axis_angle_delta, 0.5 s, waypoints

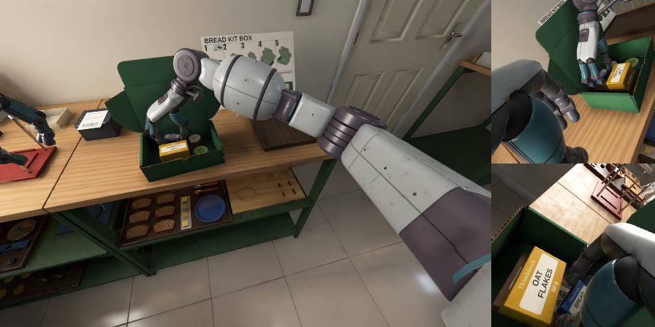R 785 112 912, 5 1 -100, -2 100 1, 44, tips 21 25 153, 30 86 154, 6 94 154. L 629 361 1057, 13 -11 -98, -76 63 -18, 36, tips 21 -30 153, 30 -87 154, 6 -86 154. Base. Camera 232 -18 1325, 67 -16 -73, -23 -97 0

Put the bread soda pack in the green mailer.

right position: -0.1 0.0 -0.6; gripper: 2.9; thumb: -0.1 1.1 -0.2; index: -0.1 -0.2 0.0; middle: 0.1 -1.0 -0.3
left position: 0.0 0.0 0.0; gripper: 3.7; thumb: 0.0 0.0 0.0; index: 0.0 0.0 0.0; middle: 0.0 0.1 0.0
base: 0.0 0.0 0.0
